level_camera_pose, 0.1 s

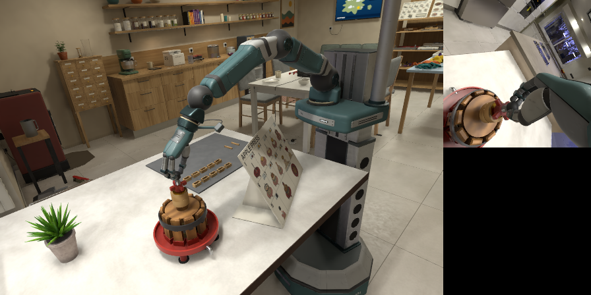R -173 393 692, -18 98 12, -60 -1 -80, 16, tips 15 31 124, 23 61 125, 7 63 126. Base. Camera 656, -4 42 91, 100 9 0
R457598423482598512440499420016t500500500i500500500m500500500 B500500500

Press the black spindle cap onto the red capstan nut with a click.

R457600423483598511438498421001t500513496i499494498m500492497
